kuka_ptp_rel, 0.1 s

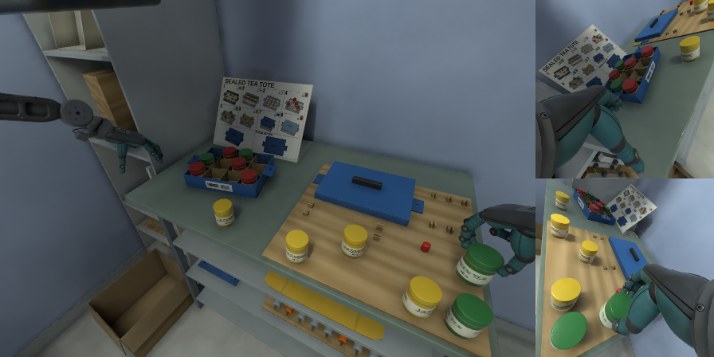R joints -61 52 26 70 -46 49 70, 131 -651 133, 0 0 -100, 87 50 0, 48, tips 15 13 124, 24 76 125, 7 75 125, -10 41 57. L joints -27 48 -20 111 45 -32 -24, 303 246 114, 0 0 -100, -71 71 0, 96, tips 15 12 123, 21 -106 124, 4 -106 125, -13 -107 122. Torso joints 612. Base. Camera -242 -350 532, 77 23 -59, 26 -97 -5

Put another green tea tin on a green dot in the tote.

R: PTP_REL {A1 -0.99, A2 -1.45, A3 1.81, A4 4.19, A5 -3.68, A6 -1.07, A7 3.54}
R: GRIP(33.0)
R: SET_ring({ring_x 0.0, ring_y 0.9, ring_z -1.1})
L: PTP_REL {A1 -0.01, A2 0.07, A3 0.06, A4 0.06, A5 0.03, A6 -0.03, A7 0.03}
